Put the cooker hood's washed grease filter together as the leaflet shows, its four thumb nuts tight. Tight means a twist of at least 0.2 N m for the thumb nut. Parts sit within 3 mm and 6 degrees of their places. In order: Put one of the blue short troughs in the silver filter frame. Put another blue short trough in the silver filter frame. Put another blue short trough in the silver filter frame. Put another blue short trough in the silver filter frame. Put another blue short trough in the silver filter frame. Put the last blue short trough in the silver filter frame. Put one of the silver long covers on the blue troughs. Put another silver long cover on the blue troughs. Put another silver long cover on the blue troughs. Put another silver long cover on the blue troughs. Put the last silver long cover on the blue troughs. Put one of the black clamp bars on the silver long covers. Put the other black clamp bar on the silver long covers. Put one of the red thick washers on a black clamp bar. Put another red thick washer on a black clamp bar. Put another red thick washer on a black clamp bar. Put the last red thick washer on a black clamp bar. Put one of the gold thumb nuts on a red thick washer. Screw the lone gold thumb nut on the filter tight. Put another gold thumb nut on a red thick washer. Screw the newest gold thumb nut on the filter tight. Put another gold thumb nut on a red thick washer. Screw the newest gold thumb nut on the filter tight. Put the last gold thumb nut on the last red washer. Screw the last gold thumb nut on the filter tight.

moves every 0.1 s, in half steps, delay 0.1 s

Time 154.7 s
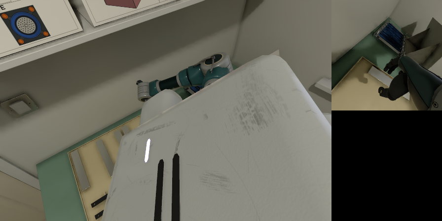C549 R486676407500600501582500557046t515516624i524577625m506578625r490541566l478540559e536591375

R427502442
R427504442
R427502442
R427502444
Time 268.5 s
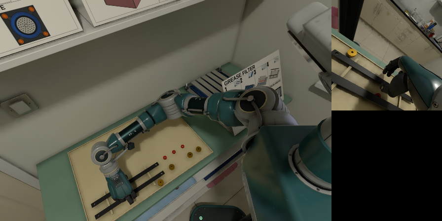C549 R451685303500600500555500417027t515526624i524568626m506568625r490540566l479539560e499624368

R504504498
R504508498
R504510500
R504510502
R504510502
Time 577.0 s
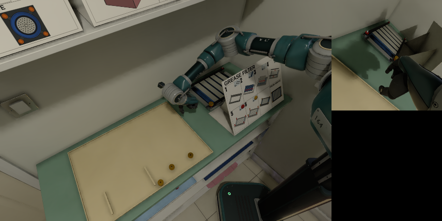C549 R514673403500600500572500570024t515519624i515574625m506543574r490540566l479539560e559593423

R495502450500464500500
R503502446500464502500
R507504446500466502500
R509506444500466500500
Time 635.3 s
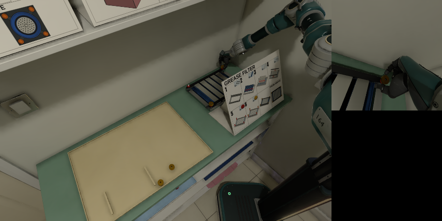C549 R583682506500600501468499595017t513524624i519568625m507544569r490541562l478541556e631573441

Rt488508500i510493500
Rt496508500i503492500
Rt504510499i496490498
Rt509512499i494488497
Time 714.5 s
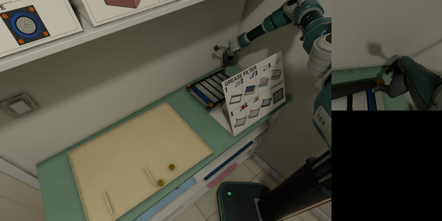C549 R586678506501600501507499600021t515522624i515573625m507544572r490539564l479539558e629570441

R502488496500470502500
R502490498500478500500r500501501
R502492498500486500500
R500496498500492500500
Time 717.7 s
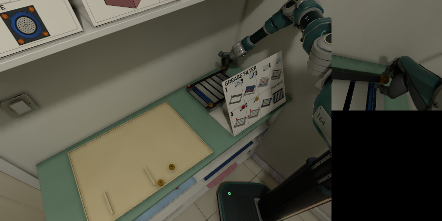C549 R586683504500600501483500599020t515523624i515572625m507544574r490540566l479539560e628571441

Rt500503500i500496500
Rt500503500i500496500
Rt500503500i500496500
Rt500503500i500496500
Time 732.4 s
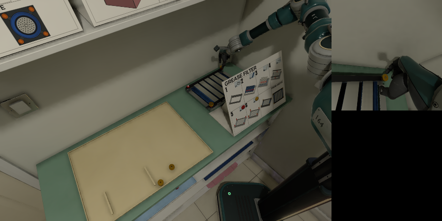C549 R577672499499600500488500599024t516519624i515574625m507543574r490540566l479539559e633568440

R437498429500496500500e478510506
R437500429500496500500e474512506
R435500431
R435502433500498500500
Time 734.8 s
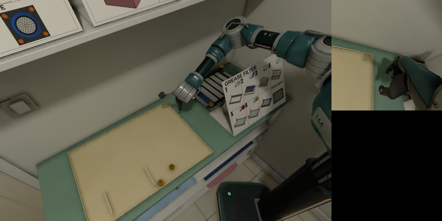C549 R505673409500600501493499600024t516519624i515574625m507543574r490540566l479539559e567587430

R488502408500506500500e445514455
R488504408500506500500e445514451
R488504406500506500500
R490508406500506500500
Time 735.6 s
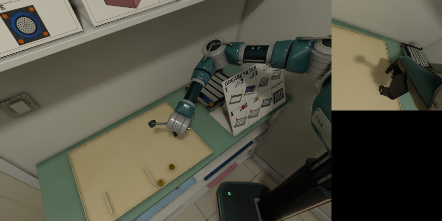C549 R499675370500600500502500600024t516519624i515574625m507543574r490540566l479539559e544595407

R488506406500504500500e459508423
R486506408500506500500e458498419
R486506410500506500500e464500417
R488510414500506500500e468498415
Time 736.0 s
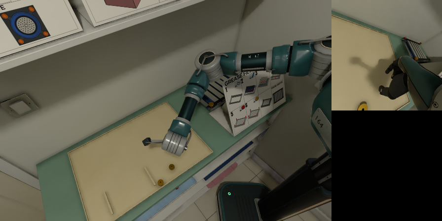C549 R496676350500600500506500600024t516519624i515574625m507543574r490540566l479539559e535597391

R491520420e476504418
R495528430500502502500
R501532452
R502528474
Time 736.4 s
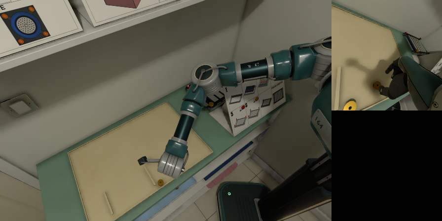C549 R494681334500600501509499600024t516519624i515574625m507543574r490540566l479539559e530599374

R502516490
hold
hold
hold
R502500498
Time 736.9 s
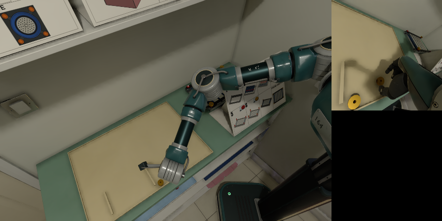C549 R494684333500600500509500600024t516519624i515574625m507543574r490540566l479539559e531602370

R504500500
hold
hold
R502500498
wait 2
R502506498
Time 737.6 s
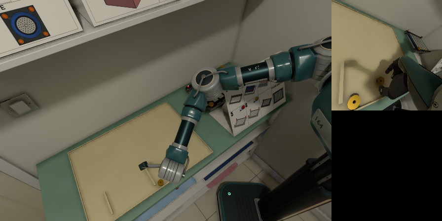C549 R494685333500600500509500600024t516519624i515574625m507543574r490540566l479539559e531602370

R500512498
R500516498
R502518498
R502518498
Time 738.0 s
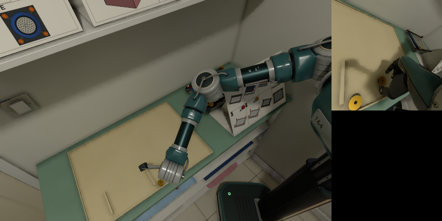C549 R494687333500600500509500600024t516519624i515574625m507543574r490540566l479539559e531603369

R502514498
R502508498
R502506498
hold
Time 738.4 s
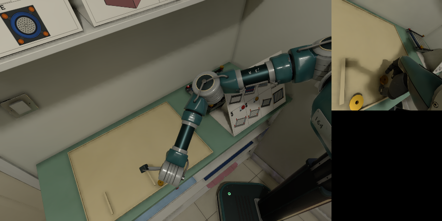C549 R494690333500600500509500600024t516519624i515574625m507543574r490540566l479539559e532605368

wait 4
R502498500
hold
hold
R502498498
hold
Rt500502500i500499500
Rt500505500i500497500
hold
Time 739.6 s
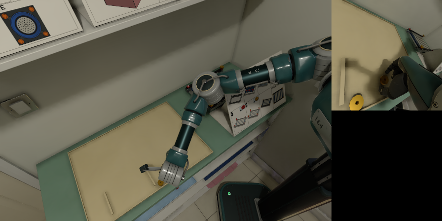C549 R494690333500600500509500600024t516520624i515574625m507543574r490540566l479539559e532605368

Rt499504500i499497500
Rt499503500i499497500
Rt500503500i500497500
Rt500503500i500496500
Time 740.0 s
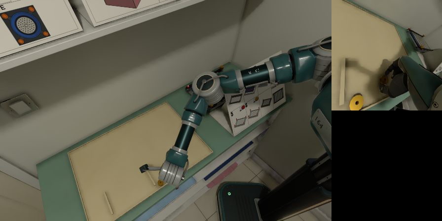C549 R494690333500600500509500600017t515525624i515570625m507543574r490540566l479539559e532605368

Rt500504500i500496500
Ri500496500
Rt500499500i500496500
Rt500503499i501497499
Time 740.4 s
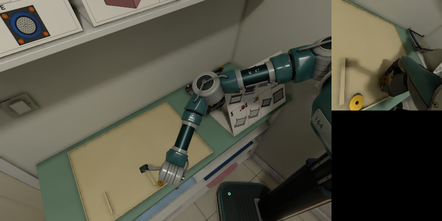C549 R494690333500600500509500600012t515528624i515567625m507543574r490540566l479539559e532605368

Rt500507498i501493498m500500498r500500497l500500498
Rt501512497i502491497m500500497
Rm500500497r500500497l501500497
Ri501491498m500500497r500500497
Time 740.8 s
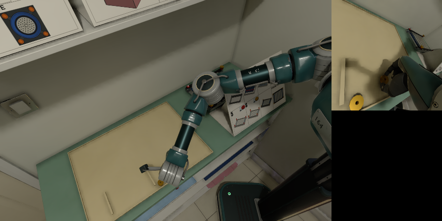C549 R494690333500600500509500600011t515528624i515565625m507544572r490540564l479539558e532605368

Rm500500497r500500497l501501498
Rm500500497r500500497l500500498
Rm500500497r500500497l500500498
hold
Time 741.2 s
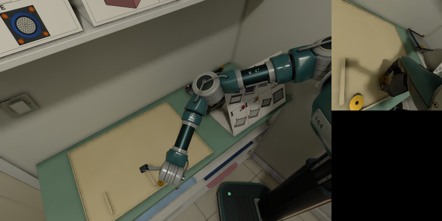C549 R494690333500600500509500600010t515529624i515565625m507544569r490540561l479540555e532605368

Rm500500497r500501497l500501498
R500496498
R500494498m500500497r500501498l500501498
R502490498
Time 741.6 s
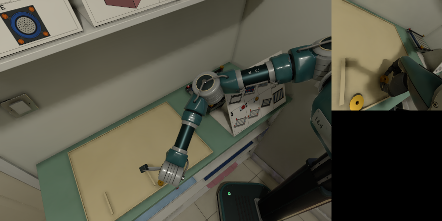C549 R493690333500600500509500600010t515529624i515565625m507544565r490541558l479540552e532605368

R504488498
R502484498i502490497m500501499r499501499l500501499
R502482498
R502480498
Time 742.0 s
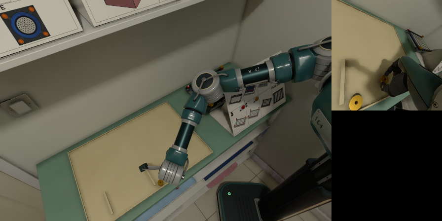C549 R493688333499600500509500600010t515529624i515565625m507544563r490542557l478541551e531604369

R502482498
R502488498
hold
hold
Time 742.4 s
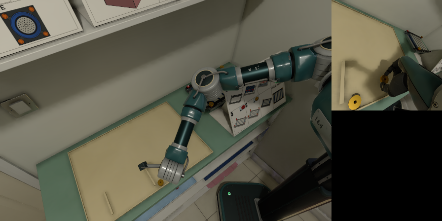C549 R493685333500600500509500600011t515529624i516565625m507545563r490542556l478542551e531602370

hold
R504482504
R504466514500502500500
R507454534500506500500
R511454554500510500500e501462554
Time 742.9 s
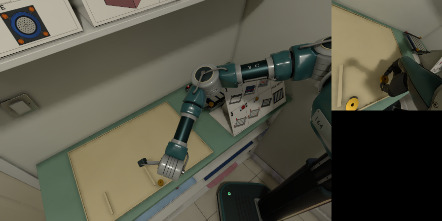C549 R494680335499600500510500600011t515529624i516565625m507545563r490542556l478542551e530600372

R515466570500516500500e503458560
R519482578500524498500
R520492584500528498500
R518494588500528500500
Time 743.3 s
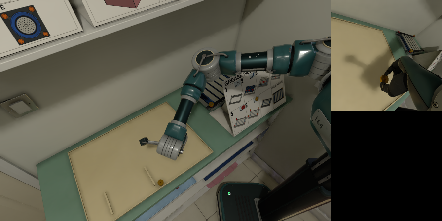C549 R497674351500600500523500597011t515529624i516565625m507545563r490542556l478542551e532593385

R518496590500528500500
R518496590500528500500
R518496588500528500500
R520494590502528498500
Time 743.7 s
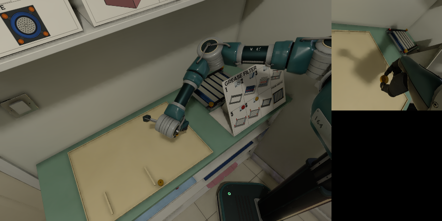C549 R500674370499600499543501590011t515529624i516565625m507545563r490542556l478542551e538591400

R520494590502528498500
R520496590500528500500
R520498590500528500500
R518498590500526500500t502510498i501491498r500501499
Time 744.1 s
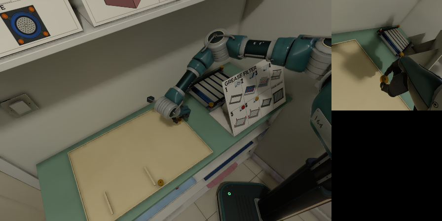C549 R504673390500600500561500580011t515529624i516565625m507545563r490542556l478542551e546589412

R520496588500526500500
R524494588500528500500
R534492583502530500500
R543494577502530500500
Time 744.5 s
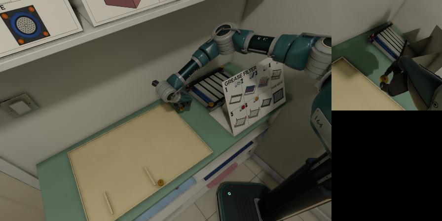C549 R509672409500600499576500566010t517530624i515566625m507545563r490543556l478542551e555588421

R555496567500532500500
R565496561500534500500
R571498559500534500500
R573502561500532500500
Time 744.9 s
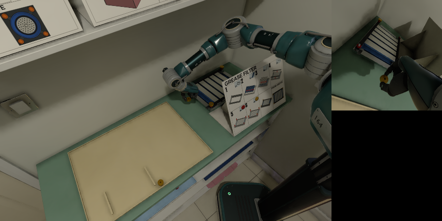C549 R521672424500600500589500546010t517530624i515566625m507545563r490543556l478542551e566586430

R573502561500532500500
R573500561500532500500t499509498i501489497
R577498555500526500500
R581500549500520500500
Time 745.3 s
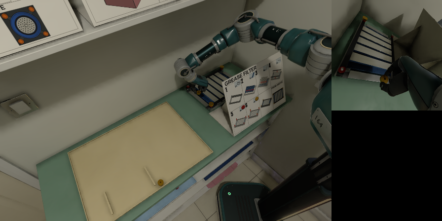C549 R536672437500600499597500524010t517529624i515565625m507545563r490543556l478542551e580584437

R583500542500516498500
R583498542500512498500
R583496542500512500500
R585496544502512500500
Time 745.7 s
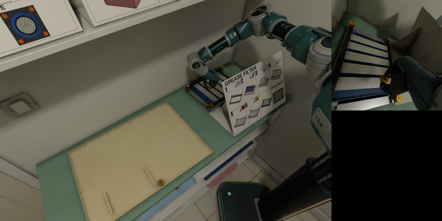C549 R553672447500600499599500513010t516529624i515565625m507545563r490543556l478542551e594581441

R585498542502512500500
R585498540500512500500
R585496540500512500500
R585494540500512500500
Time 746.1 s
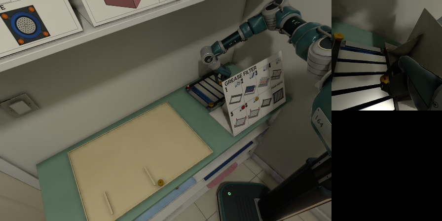C549 R571672456500600500600500503010t516529624i515565625m507545563r490543556l478542551e608576443

R585496538500512500500
R585498534500512500500
R586498524500512500500
R588500512500510500500e550482493
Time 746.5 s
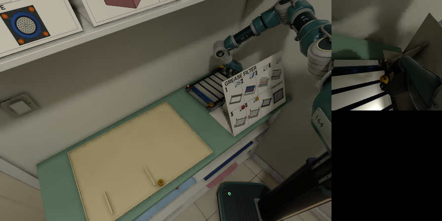C549 R589672464500600499600500495010t516529624i515565625m507545563r490543556l478542551e620571443

R592502500500510498500
R588502494500508500500
R570502493500506500500
R544504495
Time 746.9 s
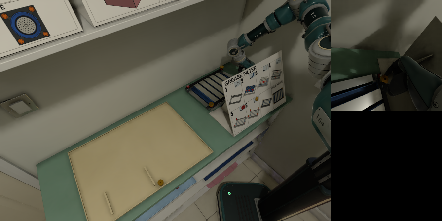C549 R608673465500600499599500488010t516529624i515565625m507545563r490543556l478542551e631566440

R520502498500502498500
hold
hold
hold
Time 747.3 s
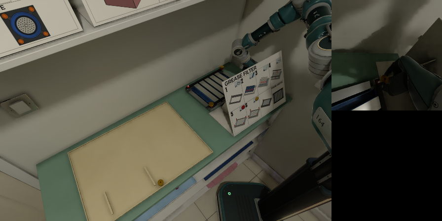C549 R612673465500600499599500487010t516529624i515565625m507545563r490543556l478542551e633564439

Rt499510497
hold
R498500496
hold
